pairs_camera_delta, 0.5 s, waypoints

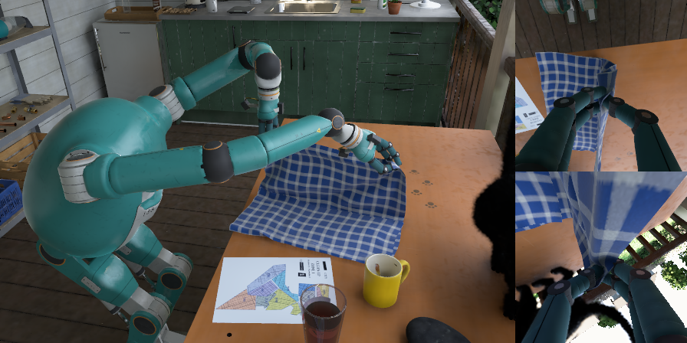R 363 -19 1193, 79 43 43, 19 -85 50, 0, tips 0 -5 145, 12 4 147, -12 4 146. L 38 -83 1317, 4 86 51, 38 -49 78, 0, tips 0 7 144, 12 -1 146, -12 0 145. Camera 783, -4 -86 -50

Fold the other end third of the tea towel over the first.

R: position x=+2 y=+24 z=-1 rotation rx=-2.7 ry=+0.2 rz=+1.1 thumb thumb_x=+0 thumb_y=+30 thumb_z=-21 index index_x=+0 index_y=-26 index_z=-15 middle middle_x=+0 middle_y=-23 middle_z=-14 | L: position x=-3 y=+13 z=-2 rotation rx=+5.2 ry=+0.7 rz=-1.2 thumb thumb_x=+0 thumb_y=-28 thumb_z=-18 index index_x=+0 index_y=+22 index_z=-14 middle middle_x=+0 middle_y=+19 middle_z=-12
